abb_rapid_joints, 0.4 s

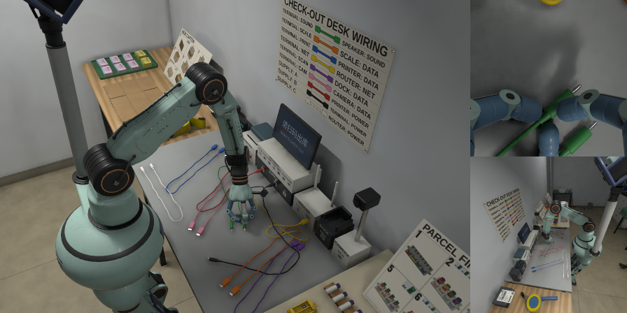R joints -5 52 111 130 -37 39, 399 -82 6, -16 -47 -87, -96 -14 25, 15, tips 0 -15 133, 14 8 133, -13 8 133. Torso joints 322. Base. Camera -78 -919 1112, 36 68 -63, 88 -47 0
MoveAbsJ [-4.6,51.5,111.3,130.3,-37.3,39.4], vmax, fine, tool0;
g_MoveTo 15.1;
Set_thumb [0.0,-15.1,132.7];
Set_index [14.0,7.9,132.7];
Set_middle [-13.3,7.9,132.7];
Set_torso [321.9];
Set_base [0.0,0.0,0.0];

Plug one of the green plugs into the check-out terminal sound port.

MoveAbsJ [-4.6,52.0,111.0,130.3,-37.3,39.4], vmax, fine, tool0;
g_MoveTo 0.0;
Set_thumb [0.0,-7.7,132.7];
Set_index [8.4,5.4,132.5];
Set_middle [-6.1,3.2,132.9];
